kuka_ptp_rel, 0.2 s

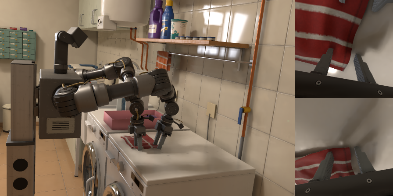R joints 108 9 -121 80 -68 37 -21, 538 -115 868, -26 5 -97, 1 -100 -5, 46. L joints 112 -21 -111 89 -67 15 21, 431 -112 865, 12 5 -99, 1 -100 -5, 46. Torso joints 636. Base. Camera -46 -1429 1375, 35 92 -18, 94 -34 8

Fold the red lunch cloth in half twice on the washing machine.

R: PTP_REL {A1 -0.06, A2 -0.24, A3 0.05, A4 -0.17, A5 -0.03, A6 0.08, A7 0.08}
R: GRIP(42.1)
L: PTP_REL {A1 -0.06, A2 0.30, A3 -0.01, A4 0.39, A5 0.01, A6 -0.17, A7 0.09}
L: GRIP(42.3)
